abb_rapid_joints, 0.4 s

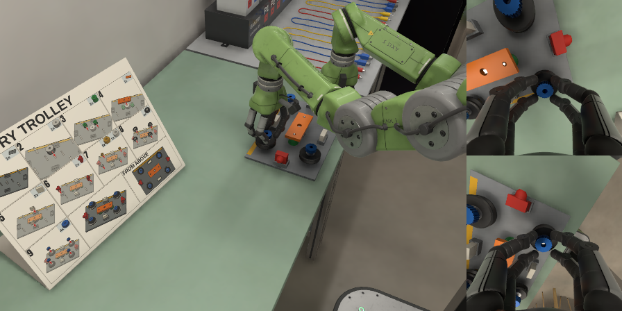R joints 15 -30 58 75 134 129 -87, 402 -284 55, 0 0 -100, -90 -43 0, 19, tips 19 -18 146, 18 18 147, -18 18 147, -18 -18 147. L joints -35 36 2 58 140 118 64, 525 -112 53, 0 0 -100, 36 93 0, 19, tips 19 18 147, 18 -18 146, -18 -18 147, -18 18 147. Torso joints 818. Base. Camera 235 685 785, 31 -65 -69, -90 -44 0
T_ROB_R: MoveAbsJ [15.0,-30.0,57.8,74.8,133.9,128.8,-86.7], vmax, fine, tool0;
T_ROB_R: g_MoveTo 19.3;
T_ROB_R: Set_thumb [18.8,-17.7,146.2];
T_ROB_R: Set_index [18.4,17.7,146.6];
T_ROB_R: Set_middle [-18.4,18.2,147.0];
T_ROB_R: Set_ring [-18.4,-18.0,146.5];
T_ROB_L: MoveAbsJ [-34.9,36.5,1.7,58.0,140.0,118.3,63.9], vmax, fine, tool0;
T_ROB_L: g_MoveTo 19.4;
T_ROB_L: Set_thumb [18.6,17.6,146.7];
T_ROB_L: Set_index [18.4,-17.8,146.5];
T_ROB_L: Set_middle [-18.4,-17.5,146.6];
T_ROB_L: Set_ring [-18.4,17.6,146.9];
Set_torso [817.8];
Set_base [0.0,0.0,0.0];

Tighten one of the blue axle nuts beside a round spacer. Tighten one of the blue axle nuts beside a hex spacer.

T_ROB_R: MoveAbsJ [15.1,-34.8,67.8,66.3,137.0,123.4,-138.9], vmax, fine, tool0;
T_ROB_R: g_MoveTo 10.2;
T_ROB_R: Set_thumb [18.9,-13.7,146.2];
T_ROB_R: Set_index [18.4,12.7,146.6];
T_ROB_R: Set_middle [-18.4,11.6,146.9];
T_ROB_R: Set_ring [-18.4,-13.0,146.5];
T_ROB_L: MoveAbsJ [-34.8,38.3,-1.0,59.0,139.8,118.7,119.0], vmax, fine, tool0;
T_ROB_L: g_MoveTo 15.6;
T_ROB_L: Set_thumb [18.6,14.6,146.7];
T_ROB_L: Set_index [18.4,-14.8,146.5];
T_ROB_L: Set_middle [-18.4,-14.5,146.6];
T_ROB_L: Set_ring [-18.4,13.6,146.9];
Set_torso [816.9];
